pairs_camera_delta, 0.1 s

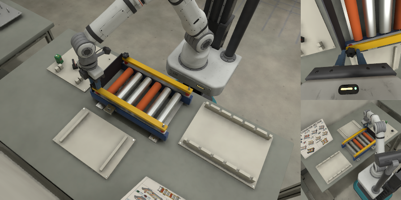R -240 -72 959, -2 54 84, 73 59 -36, 33. Base. Camera 1722, 2 -54 -84

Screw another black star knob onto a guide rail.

position x=+0 y=+0 z=+1 rotation rx=+0.0 ry=+1.8 rz=+2.6 grip=-10 | base forward=+0 left=+0 turn_left=+0.0
